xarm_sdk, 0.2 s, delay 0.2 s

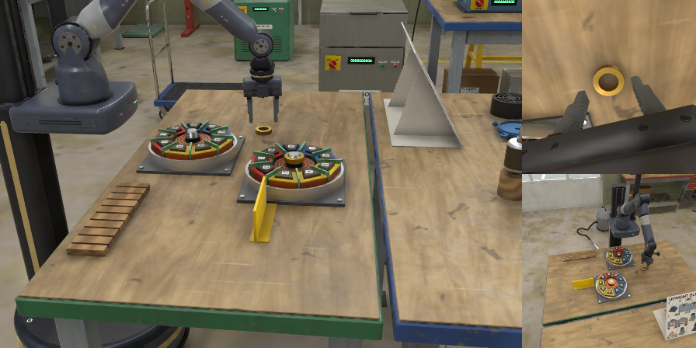R 578 67 47, 0 0 -100, 99 15 0, 62. Base. Camera 813 -1547 641, -14 89 -43, 99 14 -3
arm.set_servo_cartesian([578.3, 67.2, 47.4, 179.8, 0.3, 98.7])
arm.set_gripper_position(481)
base.move(0.0, 0.0, 0.0)

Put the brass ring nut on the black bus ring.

arm.set_servo_cartesian([577.4, 68.8, 23.9, 179.8, 0.3, 98.7])
base.move(-0.1, -0.1, 0.0)
